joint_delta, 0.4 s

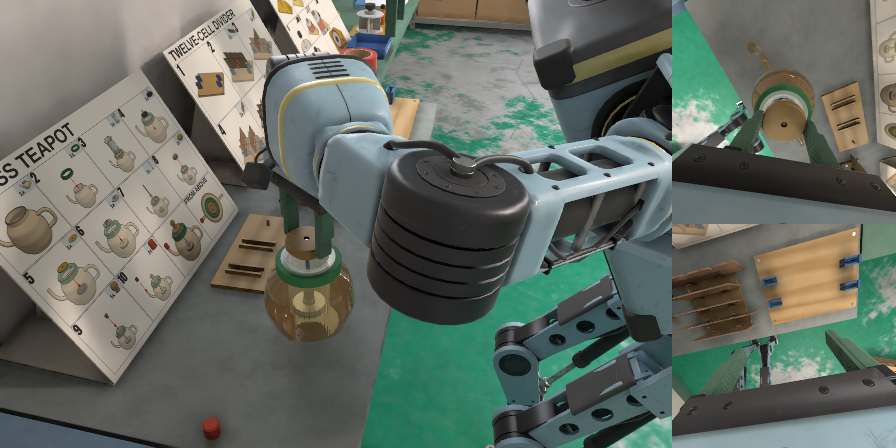R joints 6 128 32 111 124 -82 37, 434 -342 1073, 0 0 -100, 0 -100 0, 110. L joints 134 53 -101 116 -81 88 -65, 458 247 957, 0 0 -100, 81 -58 0, 56. Torso joints 386. Base. Camera 283 830 1409, 19 -79 -58, -97 -23 0

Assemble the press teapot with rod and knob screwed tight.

L489501496502488490501490 B500500500
